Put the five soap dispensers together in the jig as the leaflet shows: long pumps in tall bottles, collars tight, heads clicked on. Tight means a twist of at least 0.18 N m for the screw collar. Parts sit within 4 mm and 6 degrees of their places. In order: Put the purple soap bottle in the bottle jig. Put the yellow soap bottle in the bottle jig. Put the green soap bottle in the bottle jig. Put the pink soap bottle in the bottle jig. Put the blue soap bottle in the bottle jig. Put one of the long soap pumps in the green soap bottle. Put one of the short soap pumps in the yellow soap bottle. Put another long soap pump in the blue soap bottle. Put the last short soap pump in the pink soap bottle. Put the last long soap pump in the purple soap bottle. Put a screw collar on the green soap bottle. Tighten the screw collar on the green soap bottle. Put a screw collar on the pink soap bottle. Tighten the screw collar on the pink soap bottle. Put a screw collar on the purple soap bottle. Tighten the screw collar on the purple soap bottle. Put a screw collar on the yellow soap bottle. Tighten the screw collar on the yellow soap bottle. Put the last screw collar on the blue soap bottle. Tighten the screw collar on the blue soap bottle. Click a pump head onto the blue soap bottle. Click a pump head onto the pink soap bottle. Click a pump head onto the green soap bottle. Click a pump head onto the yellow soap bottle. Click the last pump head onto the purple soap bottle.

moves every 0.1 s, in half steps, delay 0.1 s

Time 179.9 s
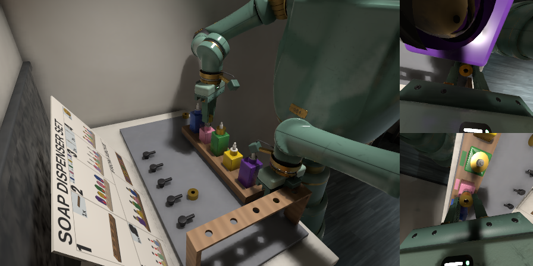C533 R511594413501600500448500415029e507546485 L552621349500600500588500548029e601551298

R500516500
R500514500
R500512500
R500510500
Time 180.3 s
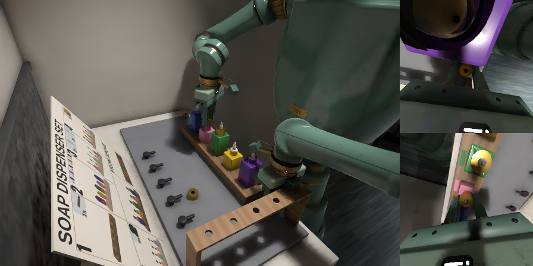C533 R511596413501600500448500415029e508547486 L552621349500600500588500548029e601551298

R503510500
R503508500
R501506498
R500504500
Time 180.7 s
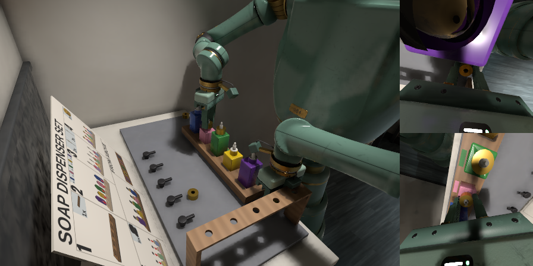C533 R511599413500600500448500415029e509548485 L552621349500600500588500548029e601551298

hold
hold
R500502500500542500500
R500504500500582500500
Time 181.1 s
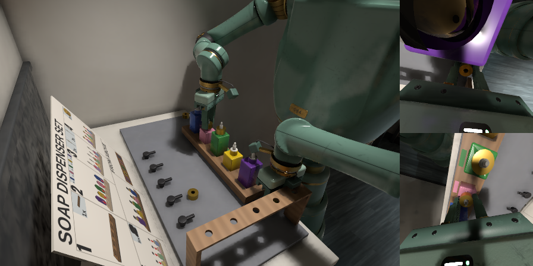C533 R511599413500600500439500421029e509548485 L552621349500600500588500548029e601551298

R500504500500602500500e501500498
R500504500500604500500
R500504500500604500500
R500504500500602500500
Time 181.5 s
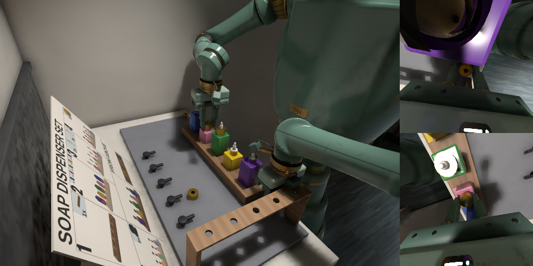C533 R511599413500600500402500482029e508547485 L552621349500600500588500548029e601550298

R500504500500604500500e500502500
R498504499500604500500
R500504500500604500500
R499504502500602500500
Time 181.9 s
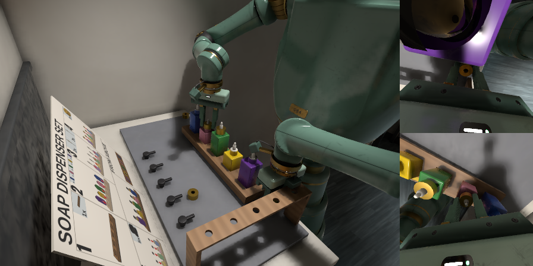C533 R511599413500600500415500553029e507547485 L552621349500600500588500548029e601551298

R499504502499602502500
R497504500500604500500e503502500
R497504500500604500500
R497504500502604501500
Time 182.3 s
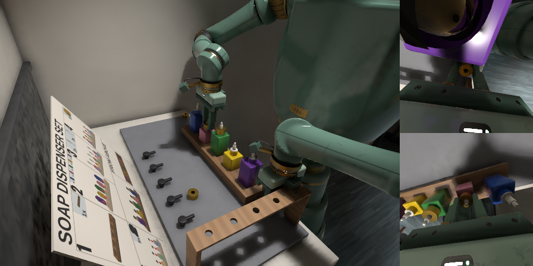C533 R511599413501600500473500596029e507546485 L552621349500600500588500548029e601550298

R497504500502604501500
R497504500500596500500
R499504502499562502500
hold
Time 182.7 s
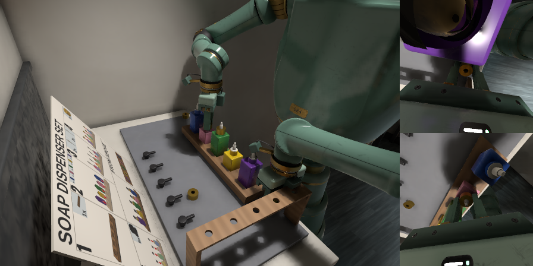C533 R511599413500600500534500594029e506545485 L552621349500600500588500548029e601551298

R497504503502506501500
hold
hold
R499504502500500500515
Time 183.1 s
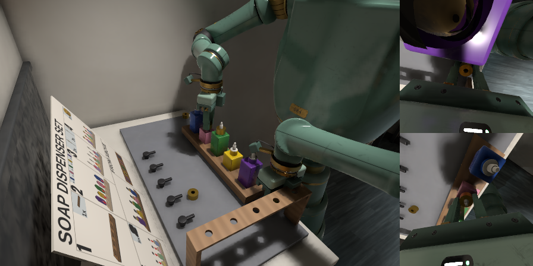C533 R511599413500600500537500593029e506545485 L552621349500600500588500548029e601551298

R499504502500500500511
R499500502500494500500
R500498500500456500500e506506500
R500498500500416500500
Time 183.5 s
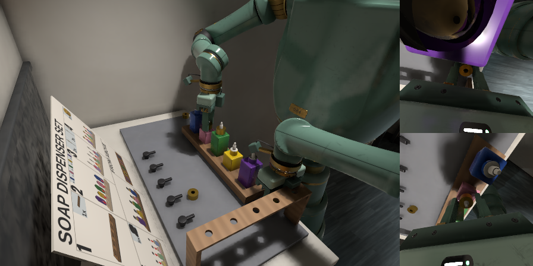C533 R510600413500600500525500597040e507545485 L552621349500600500588500548029e601550298

R500500500499398502500
R500500500499392502500
R500500500502392501500
R502498501502392501500e503508497
